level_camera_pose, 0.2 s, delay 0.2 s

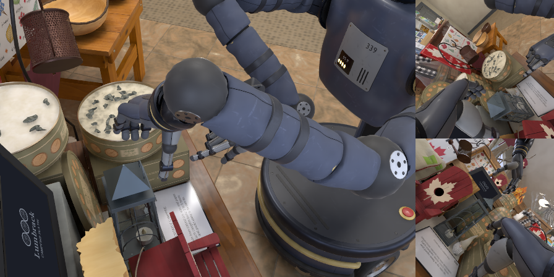R 22 688 606, -70 71 -8, -59 -64 -49, 71, tips 15 -12 123, 16 105 124, 7 44 74, -10 40 66, -22 39 60. L -78 493 447, -19 98 -9, 45 0 -89, 80, tips 15 1 124, 21 -94 125, 4 -94 126, -12 -95 122, -28 -96 107. Camera 1302, 2 72 70, 100 -2 0
R505672402430571492441436451071t500500500i500500500m500500500r500500500l500500500 L481623362481598491545500411080t500500500i500500500m500500500r500500500l500500500

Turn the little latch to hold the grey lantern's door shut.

done
